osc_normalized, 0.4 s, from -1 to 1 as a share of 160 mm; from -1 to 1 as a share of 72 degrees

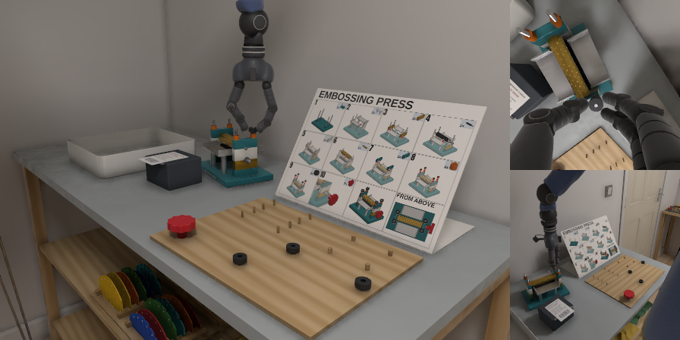R 810 -50 164, 0 1 -100, 78 -62 -1, 22, tips 0 -23 177, 15 21 178, -15 21 178. Base. Camera 107 -975 389, 58 76 -29, 79 -61 0

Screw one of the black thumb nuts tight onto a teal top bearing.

[0.008, 0.002, -0.024, -0.002, -0.003, -0.225, 0.80, 0.000, -0.012, 0.001, 0.000, -0.008, 0.001, 0.000, 0.010, -0.004, 0.000, 0.000, 0.000]
